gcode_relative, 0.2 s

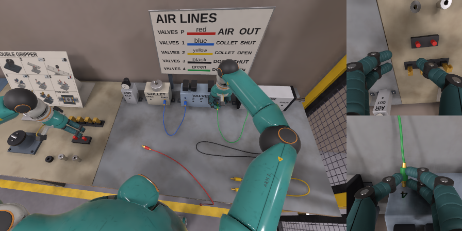R 592 -272 62, 5 1 -100, -5 100 1, 4, tips 0 -11 145, 12 10 146, -12 10 146. L 349 321 159, 8 -1 -100, 16 99 0, 40, tips 0 29 145, 12 -28 147, -12 -28 146. Base. Camera 106 -171 732, 51 14 -85, 13 -99 -8

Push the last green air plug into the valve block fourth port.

T1 G91 G1 X0.0 Y0.0 Z0.0 A0.0 B0.0 C0.0 S0.0
T2 G91 G1 X0.0 Y0.0 Z0.0 A0.0 B0.0 C0.0 S39.7
